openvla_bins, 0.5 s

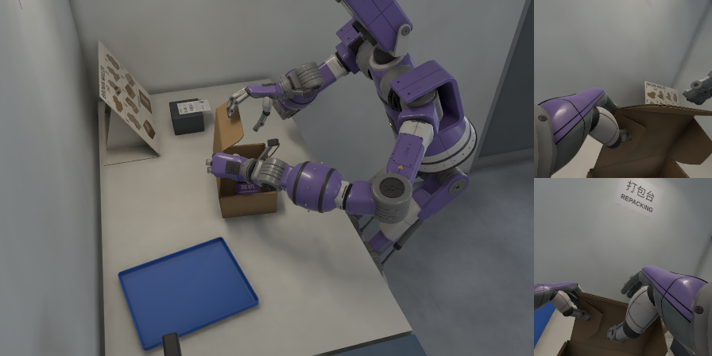R -65 -165 1432, -51 83 25, -85 -44 -29, 67, tips 15 6 124, 21 88 125, 4 88 125, -13 89 122. L -131 -52 1423, -26 -9 96, 96 11 26, 1, tips 17 -36 124, 22 -53 125, 5 -52 122, -12 -51 119. Base. Camera 1063, 0 -77 -64

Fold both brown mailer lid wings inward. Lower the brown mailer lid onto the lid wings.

119 123 124 117 169 70 178 128 128 128 128 128 128 128 128 128 128 128 128 128 128 128 128 128 128 0 128 128 128 128 128 128 128 128 128 128 128 128 128 128 128
